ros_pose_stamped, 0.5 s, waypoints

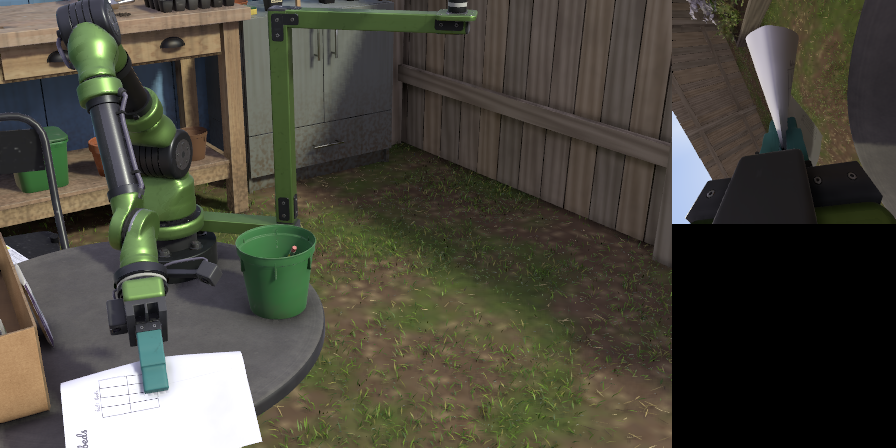R 508 197 102, 71 38 -59, -52 -28 -81, 12. Camera 1280 587 674, -90 -19 -40, -21 98 -1
pose: {position: {x: 0.5083, y: 0.1972, z: 0.1018}, orientation: {x: -0.765, y: 0.458, z: -0.231, w: 0.388}}
gripper: {position: 0.0118}

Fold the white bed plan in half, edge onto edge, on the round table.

pose: {position: {x: 0.4428, y: 0.1606, z: 0.0532}, orientation: {x: -0.781, y: 0.468, z: -0.212, w: 0.356}}
gripper: {position: 0.0117}
